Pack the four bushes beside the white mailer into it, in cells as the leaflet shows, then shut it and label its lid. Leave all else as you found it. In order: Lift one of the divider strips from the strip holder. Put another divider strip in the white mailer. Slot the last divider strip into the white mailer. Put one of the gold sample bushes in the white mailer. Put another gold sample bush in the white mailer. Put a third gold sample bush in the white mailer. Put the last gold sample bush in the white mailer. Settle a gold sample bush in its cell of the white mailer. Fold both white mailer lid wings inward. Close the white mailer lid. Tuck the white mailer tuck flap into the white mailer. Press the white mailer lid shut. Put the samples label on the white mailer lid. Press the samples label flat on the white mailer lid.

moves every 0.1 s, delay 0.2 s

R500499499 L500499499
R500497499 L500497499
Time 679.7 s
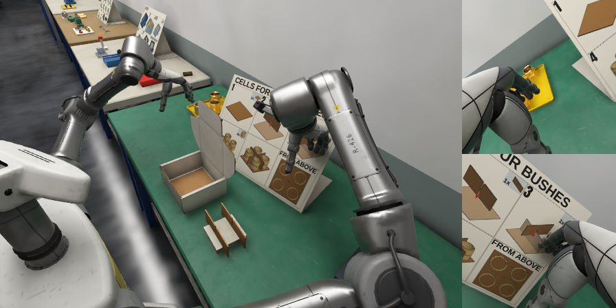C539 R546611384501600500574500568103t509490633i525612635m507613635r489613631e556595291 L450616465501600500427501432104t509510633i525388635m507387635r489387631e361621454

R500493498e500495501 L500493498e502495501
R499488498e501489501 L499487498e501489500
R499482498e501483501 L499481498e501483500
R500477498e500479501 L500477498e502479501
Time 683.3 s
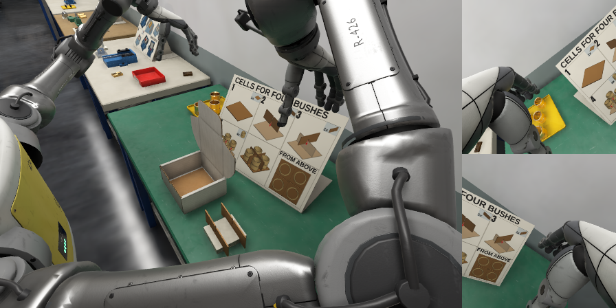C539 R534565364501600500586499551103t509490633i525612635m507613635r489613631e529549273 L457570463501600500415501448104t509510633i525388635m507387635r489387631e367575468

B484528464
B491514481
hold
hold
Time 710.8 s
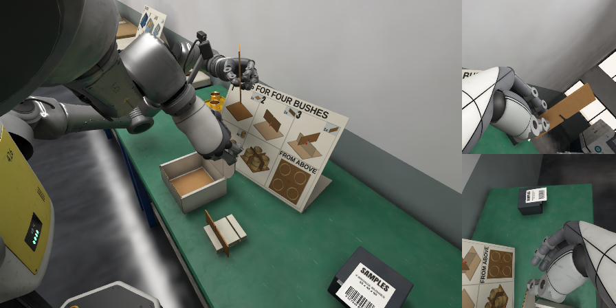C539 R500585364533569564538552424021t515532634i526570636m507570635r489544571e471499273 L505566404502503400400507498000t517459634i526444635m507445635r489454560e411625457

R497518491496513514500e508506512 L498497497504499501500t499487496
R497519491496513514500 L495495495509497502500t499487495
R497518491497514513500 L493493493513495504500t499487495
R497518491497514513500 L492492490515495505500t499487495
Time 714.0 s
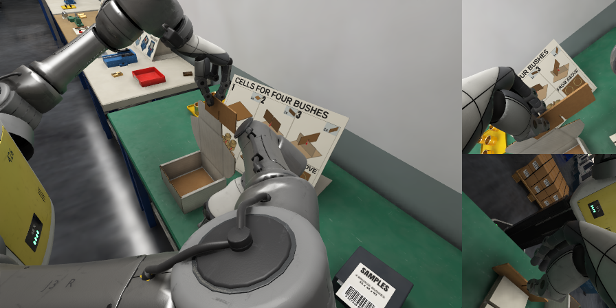C539 R494632343482594529413499450021t515532634i526570636m507570635r489544571e504548269 L490569384501600500415501447000t517459634i525444636m507445635r489454560e427539448

Lt497488496
L497499500t497488496
Lt497488496
Lt497488496
Lt497488496
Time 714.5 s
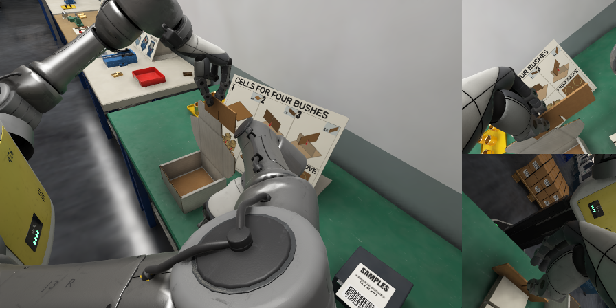C539 R494632343482594529413499450021t515532634i526570636m507570635r489544571e504548269 L490569383501600500415501447000t517459634i525444636m507445635r489454560e427539448

Lt496488496
R499505499 Lt496488496i499506498
R499514499 Lt496488496
R499520499 Lt496488496
R500520499 Lt496488496
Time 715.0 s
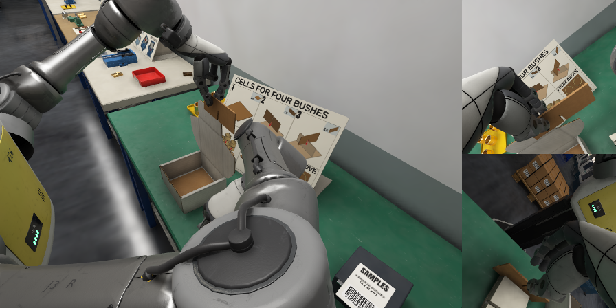C539 R494634343482594529413499450021t515532634i526570636m507570635r489544571e504549269 L490569383501600500415501447000t517459634i525444636m507445635r489454560e426539448

R499518499e503510505 Lt496488496
R499515500501500499500e502507505 Lt496488496
R498511500 Lt496488496
Lt496488496
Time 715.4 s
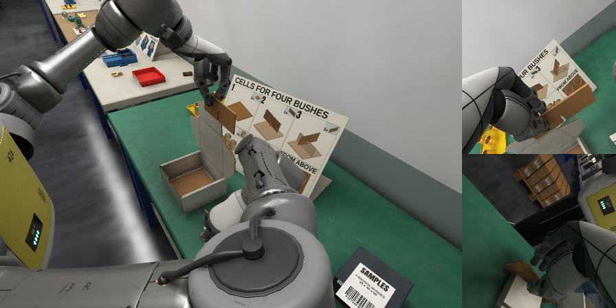C539 R494642342482594529413499450021t515532634i526570636m507570635r489544571e506554270 L490569383501600500415501447000t517459635i526444636m507445635r489454560e427539448

L499499499t496488496
Lt496488496
Lt496488496
Rt501504500i500496500m500496500 Lt496488496
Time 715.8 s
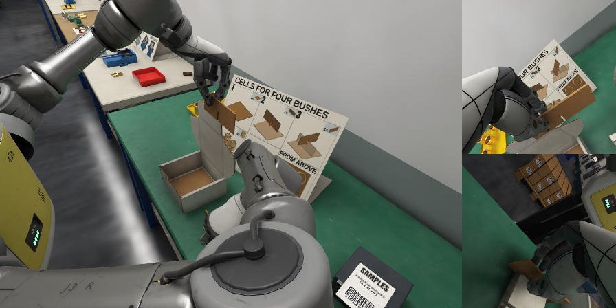C539 R494644342482594530413500450021t515532634i526570636m507570635r489544571e506555271 L490569383501600500415501447000t517459635i526444636m507445635r489454560e427539448

Rt501505500i500494500m500495500 Lt496488496
Rt501505500i500494500m500495500 Lt496488496
Rt501505500i500494500m500494500 Lt496488496
Rt501504500i500494500m500495500 Lt496488496
Rt501504500i500494500m500494500 Lt495488496
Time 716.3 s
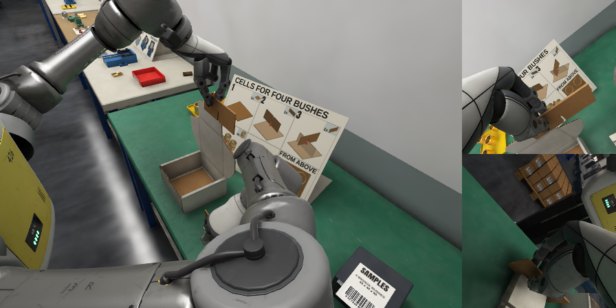C539 R494644343482594530413500450012t516536634i526564636m507565636r489544571e506555271 L490569383501600500415501447000t517459635i526444636m507445635r489454560e427539448

Rt501504500i500494500m500494500 Lt495488496
Rt501504500 Lt495488496
R499494500t500502499i499497499m500499499 Lt495488496
R500486501t501507497i499496498m500498498r500500499 Lt495488496
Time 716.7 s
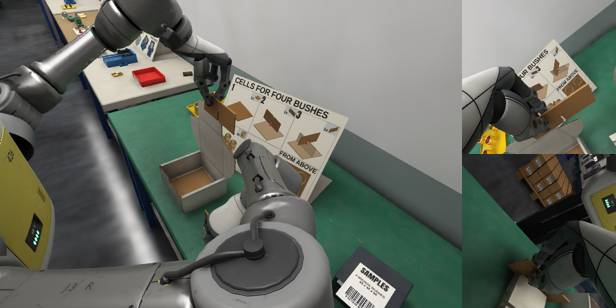C539 R494644343482594530413500450001t517541635i526558636m507558636r489544571e506555271 L490569383501600500415501447000t517459635i526444636m507445635r489454560e427539448

R500475501t501512495i498494497m499495497r500500497 Lt495488496i499505498
R500466500499501501500t501513495i498493497m499495497e496484498 Lt495488496
R501463500500506501500t501513496r500500497e494481494 Lt496488496
R503467499500513500500t501512496m500494497r500500497e493483487 Lt496488496
